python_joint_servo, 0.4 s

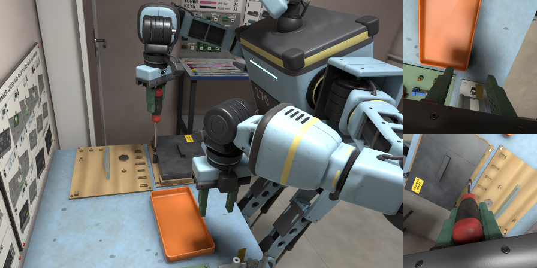R joints 128 15 -91 94 -77 92 -53, 469 -16 1049, 1 -1 -100, 75 67 0, 29. L joints 113 71 -88 126 -90 91 -35, 392 321 960, 0 0 -100, -100 2 0, 50. Torso joints 430. Base. Camera 599 758 1399, -30 -82 -48, -95 29 9
right.servo_j([2.229, 0.265, -1.587, 1.632, -1.350, 1.606, -0.932])
right.gripper.move(0.029)
left.servo_j([1.975, 1.238, -1.538, 2.207, -1.563, 1.588, -0.617])
left.gripper.move(0.050)
torso.move(0.430)
base.move(0.000, 0.000, 0.000)

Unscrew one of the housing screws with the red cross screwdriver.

right.servo_j([2.291, 0.266, -1.662, 1.628, -1.276, 1.546, 0.017])
right.gripper.move(0.000)
left.servo_j([1.976, 1.239, -1.537, 2.207, -1.562, 1.589, -0.617])
